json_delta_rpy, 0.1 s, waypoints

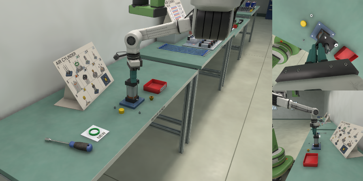R 809 -114 159, 0 0 -100, 87 -49 0, 9. Base. Camera -52 676 684, 65 -61 -45, -68 -73 1

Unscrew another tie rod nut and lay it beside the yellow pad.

{"arm": {"position": {"x": 0.4, "y": -0.5, "z": 0.5}, "rotation": {"roll": 0.0, "pitch": 0.0, "yaw": 27.5}, "grip": 0.00}, "base": {"forward": 0.3, "left": 0.4, "turn_left": 0.0}}
